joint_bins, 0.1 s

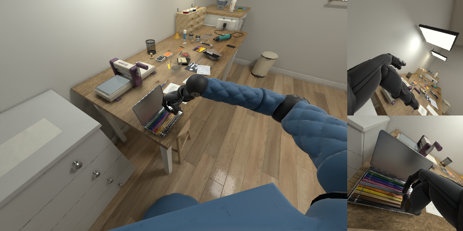R joints 74 38 -71 112 49 -70 43, 549 -85 39, -4 4 -100, 87 49 -2, 0, tips 17 36 107, 24 52 109, 6 45 64, -14 43 57. L joints 32 36 34 133 75 -75 65, 493 322 355, 44 -87 -24, -89 -38 -25, 96, tips 17 13 122, 29 -106 124, 6 -107 125, -18 -107 121. Torso joints 229. Camera 185 -16 464, 62 -14 -78, -22 -98 0

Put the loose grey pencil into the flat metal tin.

126 128 127 127 126 131 127 2 128 128 128 128 128 128 128 128 128 128 128 128 128 128 128 128 128 128 128 255 128 128 128 128 128 128 128 128 128 128 128 128 128
